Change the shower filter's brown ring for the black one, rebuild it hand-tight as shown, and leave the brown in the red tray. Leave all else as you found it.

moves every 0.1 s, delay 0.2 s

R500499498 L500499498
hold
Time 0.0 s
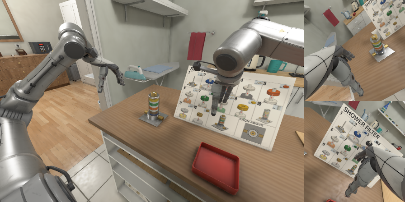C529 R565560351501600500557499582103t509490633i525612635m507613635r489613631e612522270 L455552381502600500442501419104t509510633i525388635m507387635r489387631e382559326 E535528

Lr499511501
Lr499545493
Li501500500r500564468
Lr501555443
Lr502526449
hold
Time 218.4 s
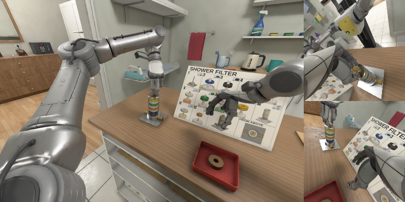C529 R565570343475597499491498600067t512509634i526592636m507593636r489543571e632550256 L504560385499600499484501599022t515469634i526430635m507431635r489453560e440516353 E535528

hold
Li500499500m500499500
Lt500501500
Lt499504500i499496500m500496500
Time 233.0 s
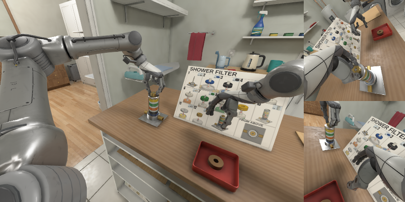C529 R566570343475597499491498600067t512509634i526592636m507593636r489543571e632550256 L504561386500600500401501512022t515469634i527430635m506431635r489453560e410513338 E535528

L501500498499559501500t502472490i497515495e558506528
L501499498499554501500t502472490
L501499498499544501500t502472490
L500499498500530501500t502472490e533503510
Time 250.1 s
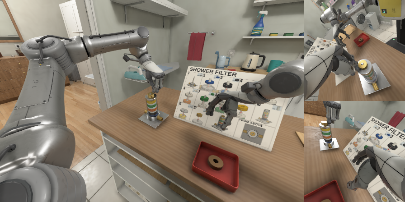C529 R565571343475597499491498600067t512509634i526592636m507593636r489543571e632550256 L505561386502600499420502560000t524425618i525451631m505459625r489453560e421514346 E535528

Lt498493496i495516493
Lt498495497
Lt498496498
Lt498495497m500501500
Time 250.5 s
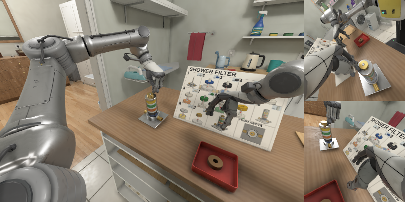C529 R565571343474597499491498600067t512509634i526592636m507593636r489543571e632550256 L505560385501600498421502561000t524423617i527448633m505462624r489453560e422514346 E535528

L494506498500500501500t498495497
Lt498495497i492519491
Lt498495496
L495506498t498495497
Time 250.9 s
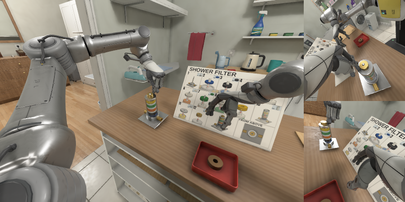C529 R565571343474597499491498600067t512509634i526592636m507593636r489543571e632550256 L505560385501600498421502561000t524423617i528448634m505463624r489453560e422514346 E535528

Lt498494496
Lt498495498
Lt498494496
Lt498496498i492517491
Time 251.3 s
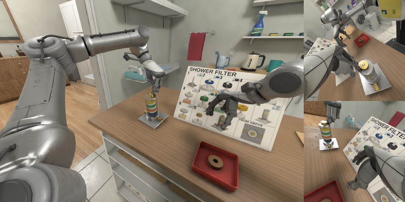C529 R565571343475597499491498600067t512509634i526592636m507593636r489543571e632550256 L505560386501600498420502561000t524424618i527449634m505464624r489453560e422514346 E535528

Lt498498499i493515492m500498501
Lt497501502i492514493m500497502
Lt497500501m500498502r500501501
Lt498498500i494513494m500500501
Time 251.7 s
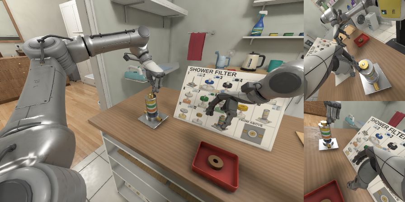C529 R565571343475597499491498600067t512509634i526592636m507593636r489543571e632550256 L505560386501600498421502561000t524424618i528449633m505463624r489453560e422514346 E535528

Lt498496497m500501499
Lt498495497i493514493m500502498
Lt498496497i492518491m499502498
Lt498496497i493519491
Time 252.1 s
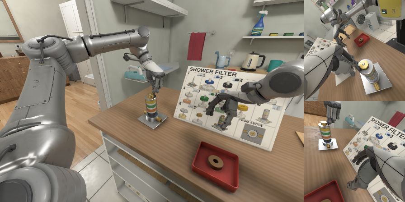C529 R565571343475597499491498600067t512509634i526592636m507593636r489543571e632550256 L505561386501600498421502561000t524424619i527447634m505461626r489454561e422514346 E535528

Lt497499500i492516493m500500501
Lt498497499i493515493
Lt498495497i493517491m500500501
Lt498495497i491518491m500501499r500499500
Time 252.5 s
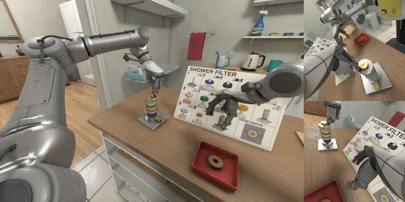C529 R565571343475597499491498600067t512509634i526592636m507593636r489543571e632550256 L505561386501600498420502561000t524425619i527448634m505463625r489454561e422514346 E535528

Lt498494496
Lt498495497i494516492m500500499
Lt498495496i493516492m500500501
Lt498495496m500500501
Lt498495497
Lt498495497
Lt498497498i494514493m500499500
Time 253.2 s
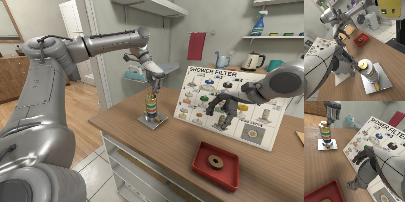C529 R565571343475597499491498600067t512509634i526592636m507593636r489543571e632550256 L505561385501600498421502561000t524425620i526449634m505463625r489453561e422514346 E535528

Lt498499500i494513494m500498501r500501500
Lt498495497i493516492m500500499
Lt499491494i492519490m499503498
Lt499491493r500499499
Lt499492494
